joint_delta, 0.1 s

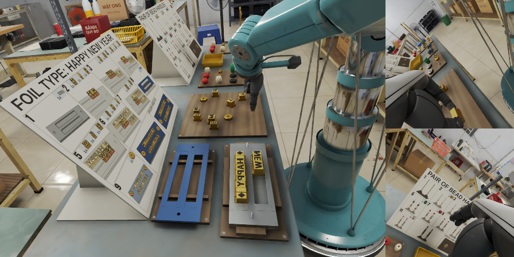R joints 41 8 -35 118 8 -114 38, 464 -89 320, 0 0 -100, 100 0 0, 96, tips 15 -12 123, 21 106 124, 4 106 125. L joints 6 61 -45 109 -103 38 128, 280 243 50, 0 0 -100, -29 96 0, 6, tips 15 -32 124, 16 -61 125, 7 -45 64. Torso joints 426. Base. Camera 170 821 379, 38 -73 -56, -92 -38 -13

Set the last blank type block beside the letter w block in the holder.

L480514509504495474522494t500493498i501506498m500500500 B500500500
